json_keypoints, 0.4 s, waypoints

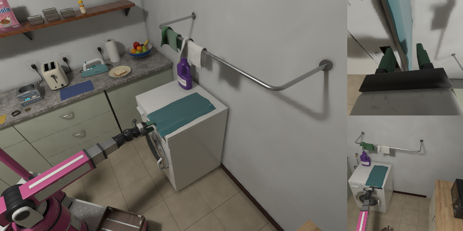R 425 707 854, 70 71 -9, 7 7 100, 50. Camera 915 -167 1860, -24 69 -68, 96 25 -9
{"arm": {"points": [340.6, 622.8, 865.7, 422.6, 705.1, 819.4, 427.2, 709.8, 889.5]}}

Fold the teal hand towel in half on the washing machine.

{"arm": {"points": [355.8, 638.0, 866.8, 438.1, 720.7, 826.5, 442.0, 724.6, 884.7]}}
